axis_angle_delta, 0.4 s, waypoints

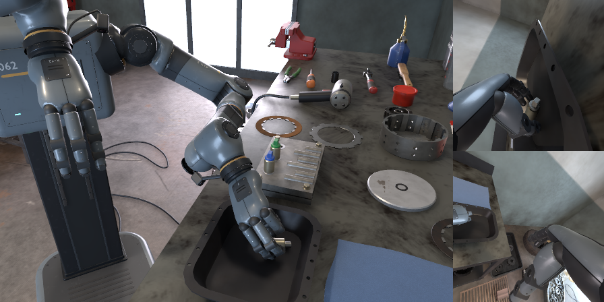R 494 33 254, 0 0 -100, 100 0 0, 96, tips 17 -13 122, 29 106 124, 6 107 125, -18 107 121. L 601 318 25, 37 49 -79, -88 45 -14, 43, tips 17 -16 124, 26 -75 124, 6 -75 124, -13 -41 66. Camera 1045 9 556, -77 37 -53, 43 90 0

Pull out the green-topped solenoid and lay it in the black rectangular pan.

right position: 0.0 0.1 0.0
left position: -1.5 1.4 4.8; rotation: -0.94 0.19 0.28 13.9; gripper: 4.4; thumb: 0.0 -0.1 0.0; index: 0.0 -0.1 0.0; middle: 0.0 -0.1 0.1; ring: 0.0 0.0 0.0
